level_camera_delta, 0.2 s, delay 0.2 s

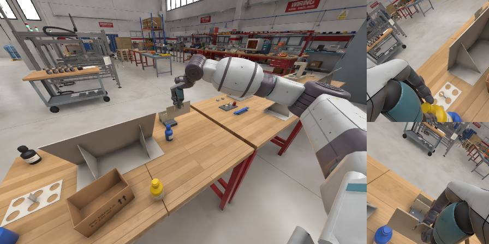R -29 324 646, 0 100 1, -57 -1 82, 0, tips 21 49 152, 30 67 154, 6 68 154. L -567 256 64, 0 100 0, 25 0 -97, 20, tips 22 -37 153, 30 -75 155, 5 -78 154. Base. Head -34 34. Camera 1413, 0 57 82, 100 0 0

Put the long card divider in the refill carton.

R544498414499497500501t502514495i499491497m500496498 L500500500500500500485t499484496i500506498m501509496 B500500500
